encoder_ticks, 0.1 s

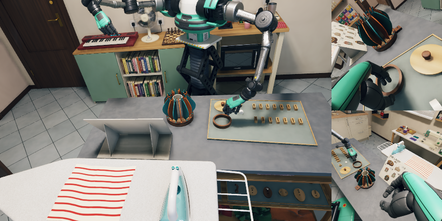R joints 98 20 -65 40 111 -102 -24, 543 -114 1317, -43 10 -90, 45 88 -12, 0, tips 16 35 124, 16 58 125, 6 43 74, -10 40 66, -21 39 59. L joints 78 91 -130 81 -17 40 65, 272 506 859, -1 -1 -100, -63 77 0, 28, tips 15 -25 124, 24 -68 125, 6 -68 125, -10 -40 66, -22 -39 59. Torso joints 405. Base. Camera 1169 1057 1764, -47 -62 -63, -72 68 -13
3160,2281,1313,2504,3306,892,1779,0,16,35,124,16,58,125,6,43,74,-10,40,66,-21,39,59,2938,3078,563,2965,1855,2503,2785,28,15,-25,124,24,-68,125,6,-68,125,-10,-40,66,-22,-39,59,405,0,0,2048

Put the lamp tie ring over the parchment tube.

3160,2281,1313,2505,3307,892,1780,0,16,36,124,16,57,125,6,43,74,-10,40,66,-21,39,59,2937,3078,563,2965,1856,2503,2784,28,15,-25,124,24,-68,125,6,-69,125,-10,-41,66,-22,-39,59,405,0,0,2048
